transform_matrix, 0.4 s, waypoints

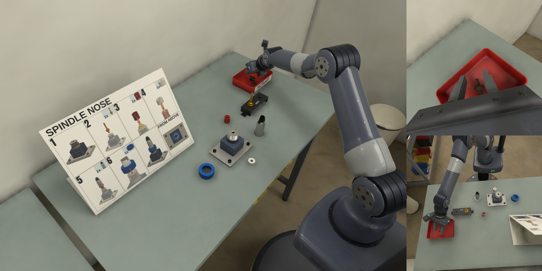R 765 -277 48, 63 -25 -74, -37 -93 0, 38. Base. Camera 66 616 800, 52 -44 -73, -65 -76 0
matrix: 0.684 -0.367 0.630 0.765 -0.269 -0.930 -0.250 -0.277 0.678 0.001 -0.735 0.048; gripper: 0.038
base: 0.000 0.000 0.000

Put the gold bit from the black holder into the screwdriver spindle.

matrix: 0.713 -0.337 0.614 0.748 -0.256 -0.942 -0.219 -0.265 0.652 -0.001 -0.758 0.079
